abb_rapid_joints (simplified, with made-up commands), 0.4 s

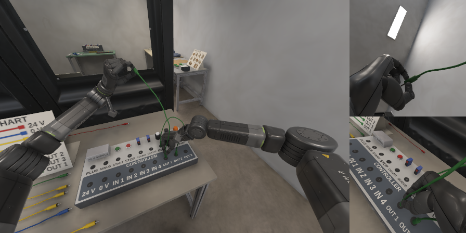R joints 84 30 -92 100 81 -43 28, 452 43 904, -22 24 -95, 66 75 3, 0, tips 15 38 125, 16 55 126, 6 45 63, -10 43 56, -22 42 51. L joints 74 41 -59 70 22 67 31, 568 148 1264, 45 -84 29, 64 9 -76, 0, tips 18 -35 106, 19 -56 108, 6 -45 63, -10 -43 56, -22 -41 51. Torso joints 278. Base. Head 0 34. Camera 108 1 1382, 79 0 -61, 0 -100 0
T_ROB_R: MoveAbsJ [83.8,29.8,-91.7,99.9,81.0,-42.5,28.3], v10, fine, tool0;
T_ROB_R: g_MoveTo 0.0;
T_ROB_R: Set_thumb [14.8,38.2,124.8];
T_ROB_R: Set_index [16.0,54.9,126.2];
T_ROB_R: Set_middle [6.5,45.0,63.1];
T_ROB_R: Set_ring [-10.0,42.6,56.0];
T_ROB_R: Set_little [-22.0,42.2,50.9];
T_ROB_L: MoveAbsJ [74.2,41.3,-58.9,70.0,22.4,66.8,31.4], v10, fine, tool0;
T_ROB_L: g_MoveTo 0.0;
T_ROB_L: Set_thumb [18.0,-35.2,106.2];
T_ROB_L: Set_index [18.8,-55.7,108.2];
T_ROB_L: Set_middle [6.4,-44.9,62.9];
T_ROB_L: Set_ring [-9.8,-43.2,55.8];
T_ROB_L: Set_little [-21.7,-41.5,51.1];
Set_torso [278.2];
Set_base [0.0,0.0,0.0];
Set_head [-0.1,34.5];

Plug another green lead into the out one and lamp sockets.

T_ROB_R: MoveAbsJ [83.0,29.7,-91.9,99.5,80.5,-42.0,28.0], v20, fine, tool0;
T_ROB_R: Set_thumb [16.1,52.5,119.7];
T_ROB_R: Set_index [18.1,40.3,120.8];
T_ROB_R: Set_middle [6.5,45.0,63.0];
T_ROB_R: Set_ring [-10.5,42.1,56.6];
T_ROB_R: Set_little [-21.6,42.2,50.7];
T_ROB_L: MoveAbsJ [74.3,41.2,-58.9,69.8,22.4,66.9,31.4], v10, fine, tool0;
T_ROB_L: Set_thumb [18.6,-49.1,99.3];
T_ROB_L: Set_index [22.2,-39.9,96.4];
T_ROB_L: Set_middle [6.4,-45.1,63.6];
T_ROB_L: Set_ring [-10.0,-42.6,56.3];
T_ROB_L: Set_little [-21.4,-41.5,51.2];
Set_base [-0.1,0.1,0.0];
Set_head [-0.2,34.5];
